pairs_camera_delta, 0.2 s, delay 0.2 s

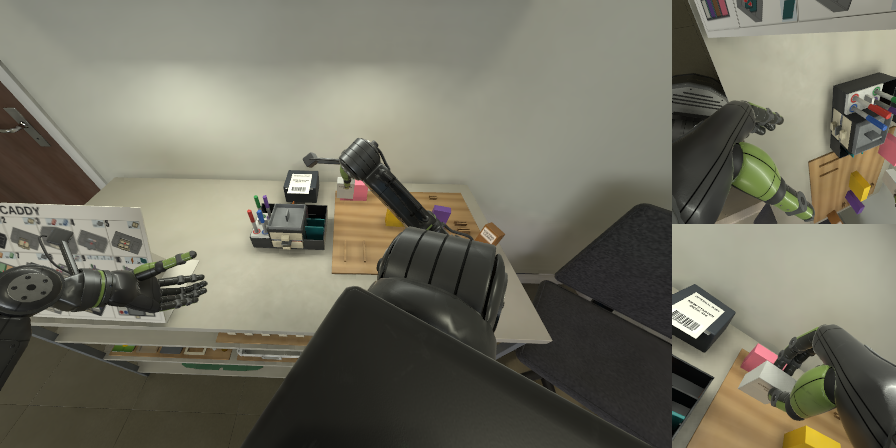R 32 -126 693, -2 48 88, 4 -88 48, 20, tips 15 30 124, 24 65 125, 7 65 125, -10 42 56, -22 42 51. L -300 96 508, 83 -25 49, 28 -59 -76, 96, tips 15 12 123, 21 -106 124, 4 -106 125, -13 -107 122, -28 -104 102. Base. Head -58 47. Camera 621, 0 -68 -73

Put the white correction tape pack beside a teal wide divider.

R: position x=-77 y=+51 z=-43 rotation rx=-10.4 ry=+0.4 rz=-0.7 grip=-14 thumb thumb_x=+1 thumb_y=+16 thumb_z=-5 index index_x=-1 index_y=-7 index_z=-2 middle middle_x=-1 middle_y=-9 middle_z=-3 ring ring_x=+0 ring_y=+0 ring_z=+0 little little_x=+1 little_y=-1 little_z=+0 | L: position x=+0 y=+0 z=+0 thumb thumb_x=+0 thumb_y=+0 thumb_z=+0 index index_x=+0 index_y=+0 index_z=+0 middle middle_x=+0 middle_y=+0 middle_z=+0 | base forward=+0 left=+0 turn_left=+0.0
